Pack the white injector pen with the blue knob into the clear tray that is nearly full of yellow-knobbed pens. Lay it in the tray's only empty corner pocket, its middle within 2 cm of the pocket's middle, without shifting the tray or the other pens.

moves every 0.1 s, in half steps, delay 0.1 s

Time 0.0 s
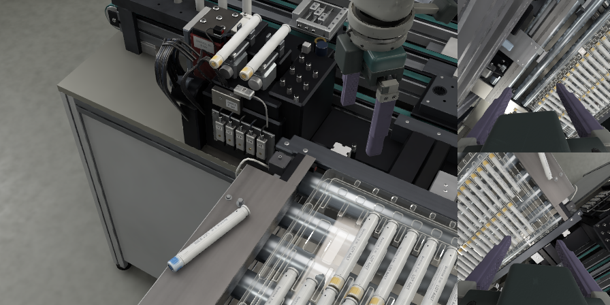C549 R540646388500600500478500597080e583593423 L552627256500600500478500597080e604567236

hold
R500504500 L500504500
R500514500e500516500 L500516500e500516500
R500530500e500532500 L500530500e500532500
R500544500e500542500 L500542500e500542500
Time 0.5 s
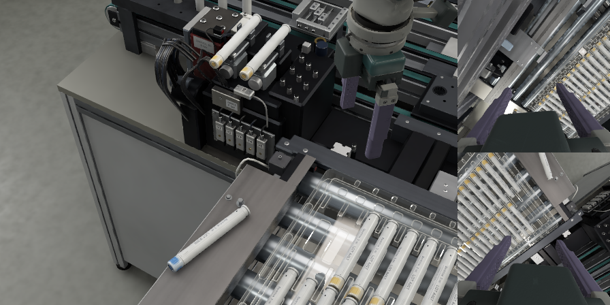C549 R540648388500600500477500597080e583594423 L552629256500600500478500597080e604568236

R500552500e501544499 L500552500e500546500
R500552500e501546499 L500554500e500546500
R500548500e501544499 L500548500e500546500
R500544500e500542500 L500542500e500544500
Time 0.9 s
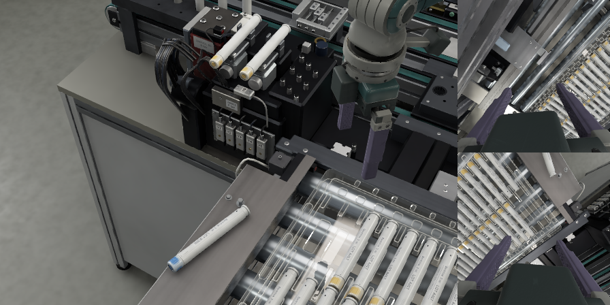C549 R540659388500600500478500597080e583603422 L552640256500600500478500597080e604577236

R500542500e500542500 L500540500e500542500
R500540500e500542500 L500540500e500540500
R500540500e500542500 L500542500e500542500
R500540500e500542500 L500542500e500542500
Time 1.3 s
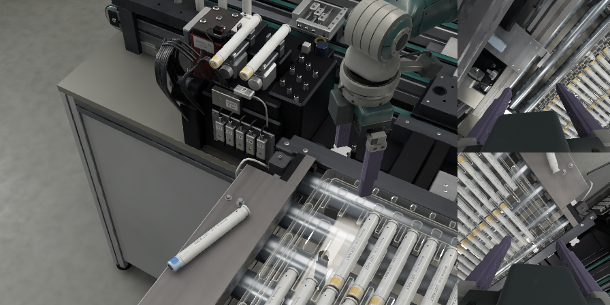C549 R540668388500600500478500597080e583612422 L552649256500600500478500597080e604586236

R500540500e499542501 L500540500e500542500
R500534500e499542501 L500534500e501540499
R500522500e496532502 L500520500e500530497
hold
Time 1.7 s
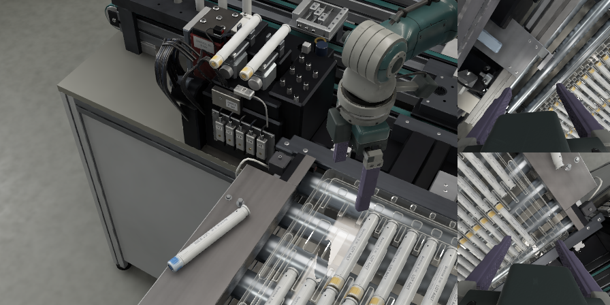C549 R540676388500600500478500597080e583621422 L552657256500600500478500597080e604595236

hold
hold
hold
R500500500
R490500499499496501462
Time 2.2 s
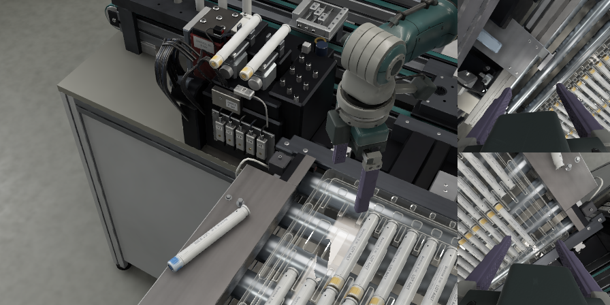C549 R540676388500600500478500597080e583623423 L552657256500600500478500597080e604597236

R467502494499490504500
R442506490496484507500
R417510486493478510500
R402512483493472513500
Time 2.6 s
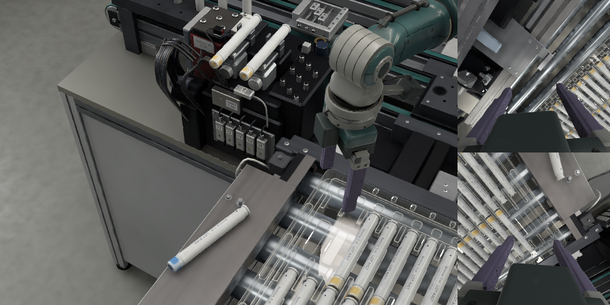C549 R534676387497600499471501596066e579623421 L552657256500600500478500597080e604597236

R399512480493470513500
R397512482494470516500
R397514482494470516500
R402516483492472514500
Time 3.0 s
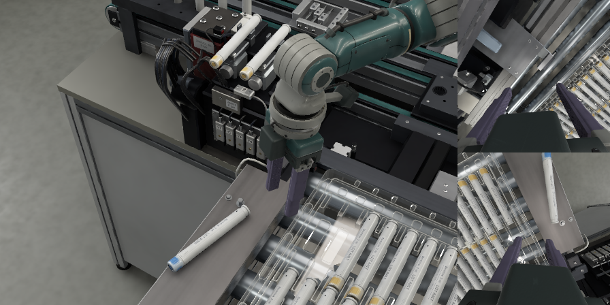C549 R513679383490599492452502588042e568621415 L552657256500600500478500597080e604597236

R416516485493474513500
R433516487496480510500
R450512489498486509500
R467508494499490507500
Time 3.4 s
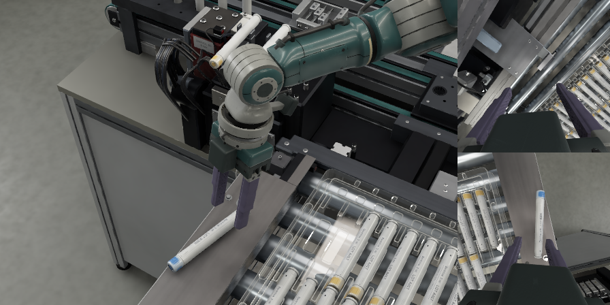C549 R495683380484598485437502577042e557618406 L552657256500600500478500597080e604597236

R486506498
R496502499
hold
hold
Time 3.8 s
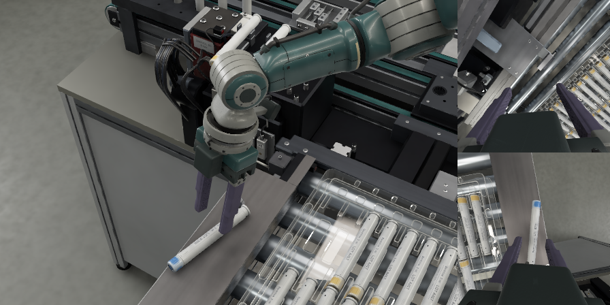C549 R491684379482597484433500574042e555616403 L552657256500600500478500597080e604597236

R500518500
R500534500
R501540499
R500536500
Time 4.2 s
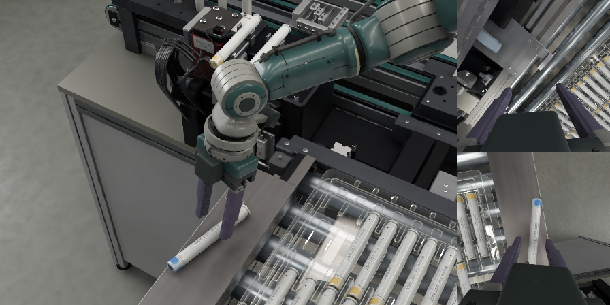C549 R491688379482597484433500574042e554616401 L552657256500600500478500597080e604597236

R500528500
R499518501500500500474
R499510501
R500506500
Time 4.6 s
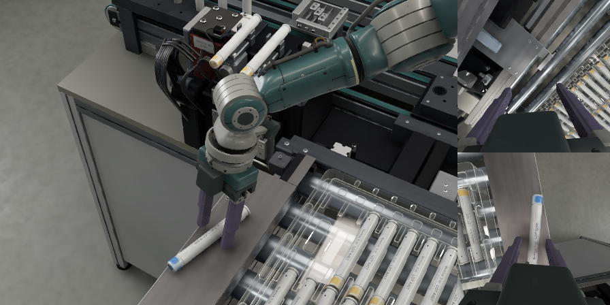C549 R491693379483597484433500574042e553616398 L552657256500600500478500597080e604597236

hold
R500502500
hold
hold
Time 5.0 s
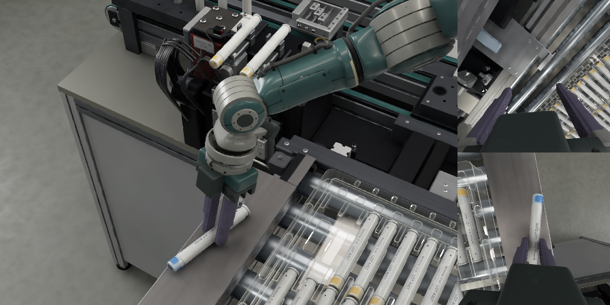C549 R491694379482597484433500574018e553616397 L552657256500600500478500597080e604597236

hold
R500500500500500500497
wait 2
R500488500
R503472500
R511456502500496500500
R523448505500492500500
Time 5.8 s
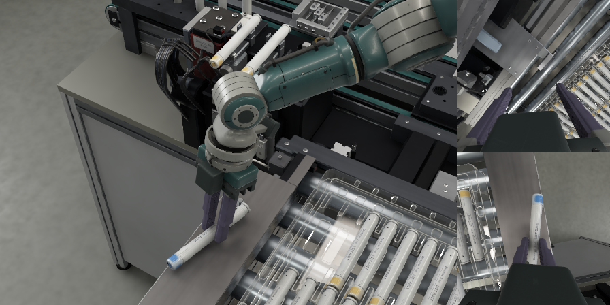C549 R491691379482597484433500574018e554617399 L552657256500600500478500597080e604597236

R533456506500490500500
R538470505500490500500
R527484503499494499500
hold
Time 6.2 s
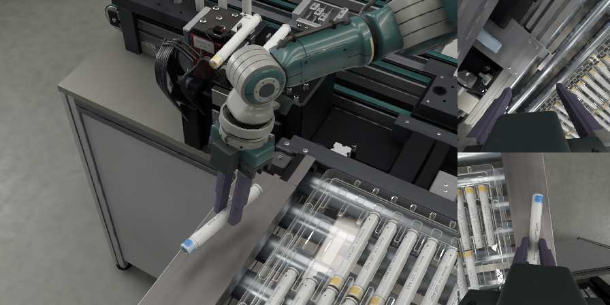C549 R497682380483597483429499570018e560619409 L552657256500600500478500597080e604597236

hold
hold
R521500503500496500500
R546500507500492500500
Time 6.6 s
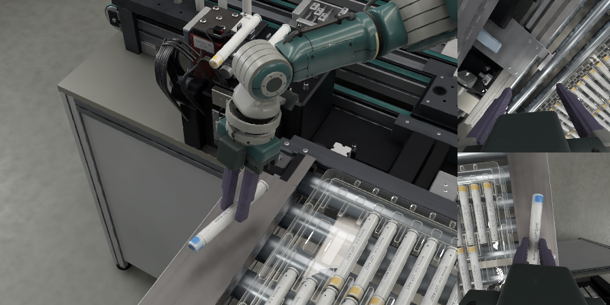C549 R499682380483597483428500570018e561619410 L552657256500600500478500597080e604597236

R571502514500488500500
R586506516500486500500
R594514516500484500500
R591520513500484497500
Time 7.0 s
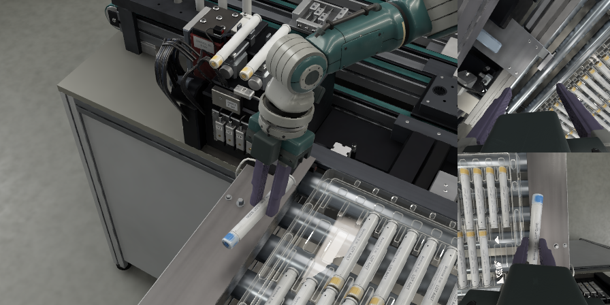C549 R512682383484597482423499564018e571620419 L552657256500600500478500597080e604597236

R578528512500486497500
R561534510499488499500
R543534507500490500500
R526528505500494500500
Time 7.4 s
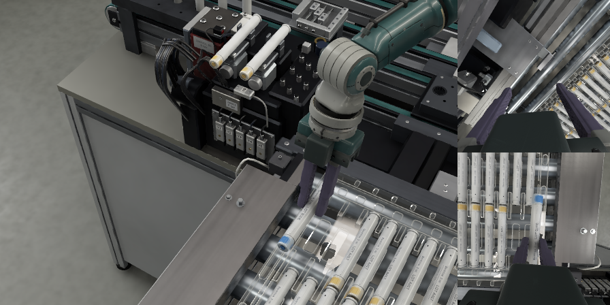C549 R528687385487597480417500556018e582619427 L552657256500600500478500597080e604597236

R511516502
hold
hold
R500516500
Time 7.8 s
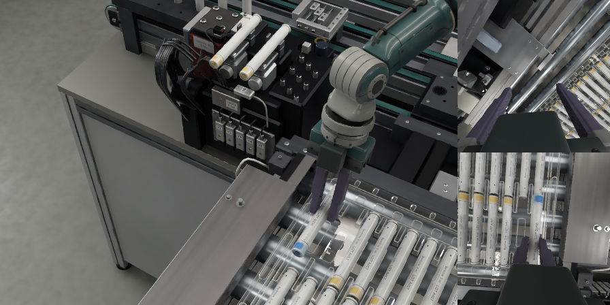C549 R532691386487597480415500553018e584619428 L552657256500600500478500597080e604597236

R500530500
R501536499
R500532500
R500526500
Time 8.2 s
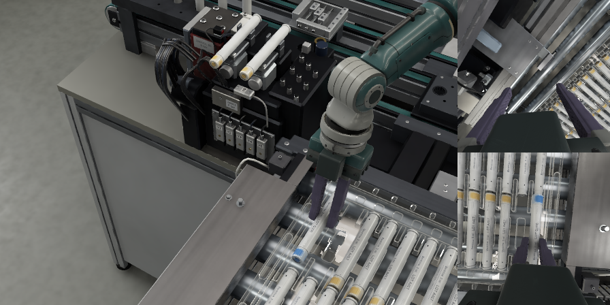C549 R532696386487597480415500553018e584621426 L552657256500600500478500597080e604597236

R497520500
R500514500
R500510500
hold
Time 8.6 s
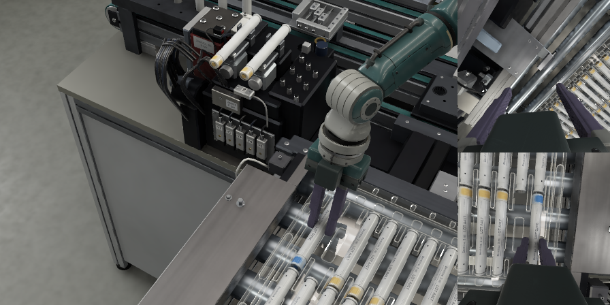C549 R532701386487597480415500553018e584622424 L552657256500600500478500597080e604597236

R500502500
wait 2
R500502500500500500503
hold
R500496500
R500486500
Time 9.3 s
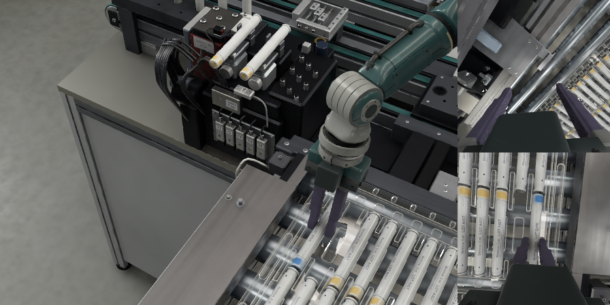C549 R532702386487597480415500553018e584623424 L552657256500600500478500597080e604597236

R500470500
R500450500
R500428500500500500540
R500408500501500499540
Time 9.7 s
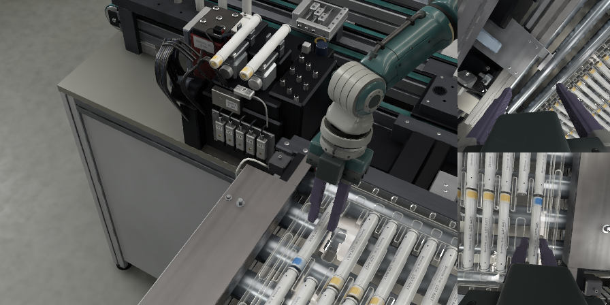C549 R532695386487597480415500553021e584620426 L552657256500600500478500597080e604597236

R500408500501500499540
R500422500499498499540
R500448500499498499532
R500476500
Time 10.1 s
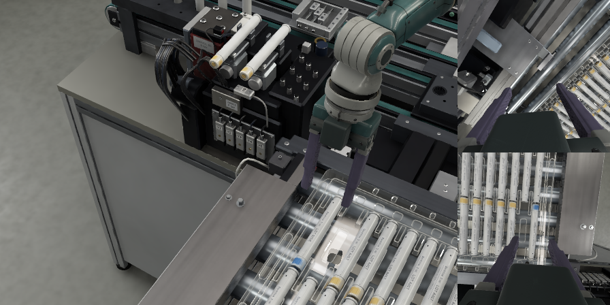C549 R532677386487597480415500553057e583614433 L552657256500600500478500597080e604597236

hold
R500500500
hold
hold
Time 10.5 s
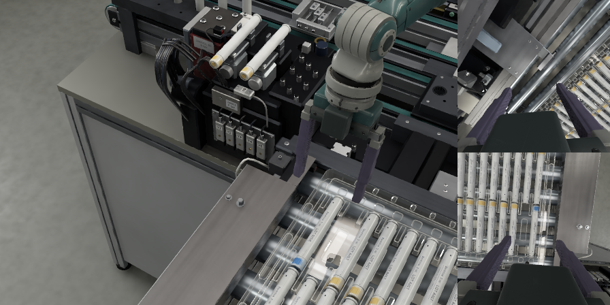C549 R532674386488597480415500553080e582612433 L552657256500600500478500597080e604597236

hold
hold
hold
hold
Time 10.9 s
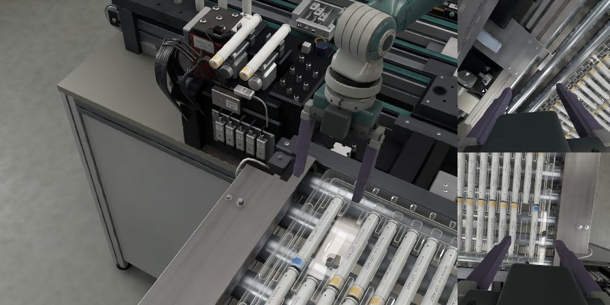C549 R532674386488597480415500553080e582612433 L552657256500600500478500597080e604597236

hold
hold
hold
hold
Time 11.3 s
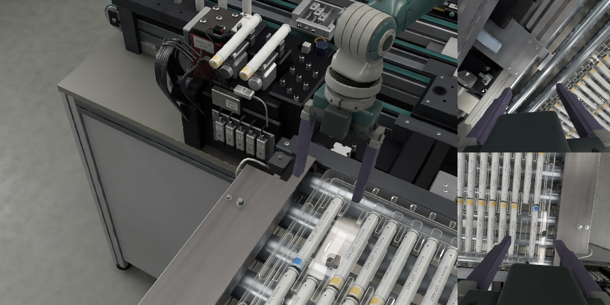C549 R532674386488597480415500553080e582612433 L552657256500600500478500597080e604597236

done
